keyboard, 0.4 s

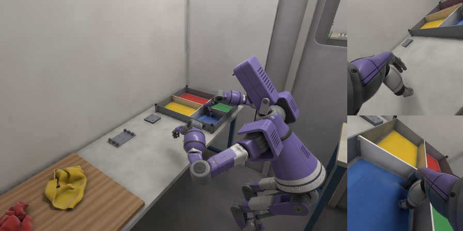R 259 937 1527, 5 100 -6, -69 8 72, 40, tips 15 19 125, 21 75 125, 4 75 125, -13 75 122. L 31 857 1101, -9 99 12, 60 15 -78, 59, tips 14 -10 124, 21 -84 125, 4 -84 125, -13 -85 121. Base. Camera 1760, -1 52 85, 100 2 0

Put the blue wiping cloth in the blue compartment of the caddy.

R> d2 s3 x17 thumb 2 13 -2 index 0 -7 -1 middle 0 -5 -1 ring 0 -7 0
